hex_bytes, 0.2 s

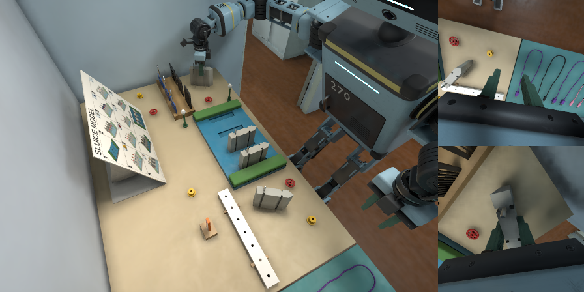R -76 677 991, -1 100 -1, 8 1 100, 26. L 380 525 202, 1 100 0, 44 0 -90, 41. Base. Camera 757, 1 79 61, 100 -1 0

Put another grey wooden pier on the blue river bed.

80180079B800800800FEF800800800800800800A18800800800
